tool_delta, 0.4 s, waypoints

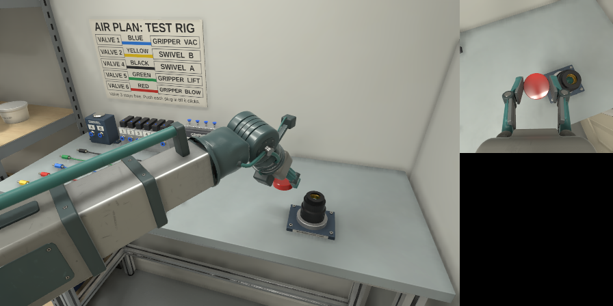R 122 382 558, 39 74 55, 81 1 -58, 47. Camera 494, -1 49 87, 100 2 0

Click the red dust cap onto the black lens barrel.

R509573510493501507491
